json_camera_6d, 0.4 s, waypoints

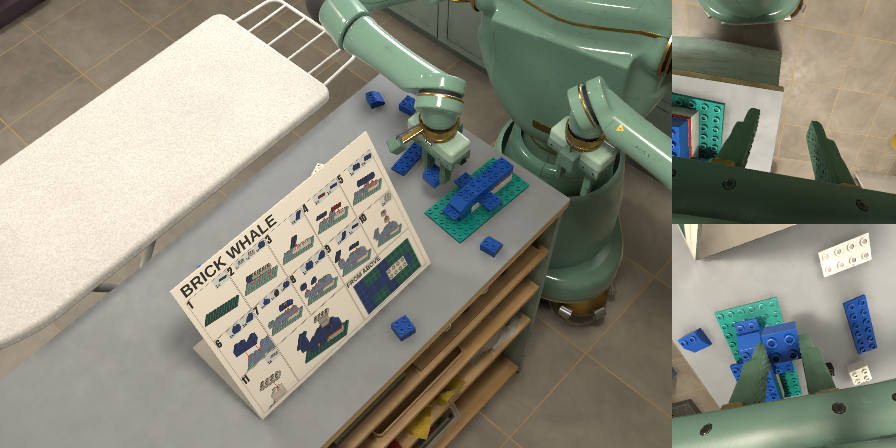R 186 -98 1523, 8 53 84, -65 -62 45, 30. L 438 -82 1526, 9 55 83, 65 60 -46, 48. Base. Camera 2179, -8 -55 -83
{"right": {"position": [0.186, -0.098, 1.523], "rotation": [-0.760, 0.579, -0.296, -0.645, -0.617, 0.450], "gripper": 0.030}, "left": {"position": [0.438, -0.082, 1.526], "rotation": [0.752, -0.586, 0.303, 0.653, 0.599, -0.463], "gripper": 0.048}, "base": [0.000, 0.000, 0.000]}

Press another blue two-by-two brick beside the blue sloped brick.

{"right": {"position": [0.211, -0.039, 1.529], "rotation": [-0.755, 0.579, -0.309, -0.651, -0.604, 0.459], "gripper": 0.020}, "left": {"position": [0.438, -0.082, 1.526], "rotation": [0.752, -0.585, 0.303, 0.653, 0.600, -0.462], "gripper": 0.048}, "base": [0.000, 0.000, 0.000]}
